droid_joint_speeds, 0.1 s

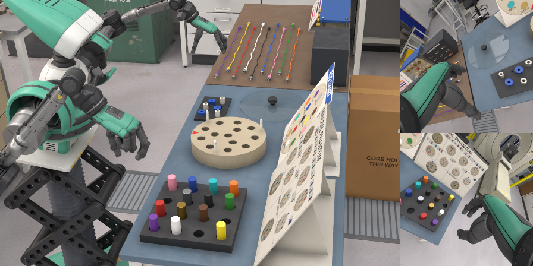R joints 39 88 15 105 90 -99 15, 406 -442 291, 0 1 -100, 100 0 0, 38, tips 15 20 124, 24 73 126, 6 73 125, -10 40 66, -22 39 60. L joints 97 100 -65 116 86 -78 25, 429 444 182, 0 0 -100, -99 -13 0, 96, tips 15 12 123, 21 -106 124, 4 -106 125, -13 -107 122, -28 -104 102. Torso joints 230. Base. Camera 849 -1539 1039, -20 83 -52, 98 20 -5

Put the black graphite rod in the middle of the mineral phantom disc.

[0.48, -0.44, -0.89, 0.03, -0.47, 0.17, 0.10, 0.61, 0.000, 0.000, 0.000, 0.000, 0.000, 0.000, 0.000, 0.000, 0.000, 0.000, 0.000, 0.000, 0.000, 0.000, 0.000, -0.04, 0.02, -0.06, 0.01, -0.03, 0.07, 0.01, 0.00, 0.000, 0.000, 0.000, 0.000, 0.000, 0.000, 0.000, 0.000, 0.000, 0.000, 0.000, 0.000, 0.000, 0.000, 0.000, 0.021, 0.000, 0.000, 0.00]
